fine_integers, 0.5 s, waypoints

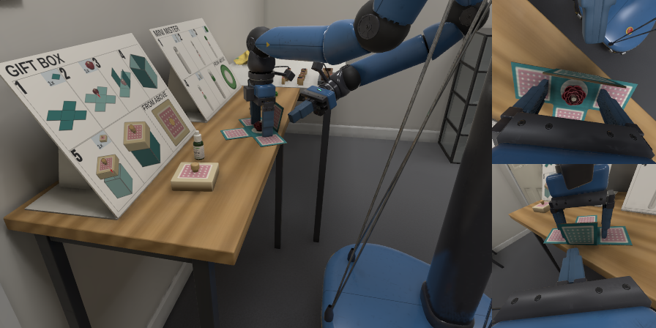R 373 -85 30, 66 66 -36, 71 -70 0, 0. L 458 -39 14, 0 0 -100, -50 87 0, 93. Base. Camera 276 847 354, 22 -86 -45, -97 -24 -2
37255,-8532,3046,-21101,-8834,-14445,0,45781,-3923,1395,-8097,30307,23,9346,0,0,0

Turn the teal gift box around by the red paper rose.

36176,-9128,91,-21230,-8843,-14287,0,45757,-3926,1216,-8095,30306,47,9354,7,0,-1
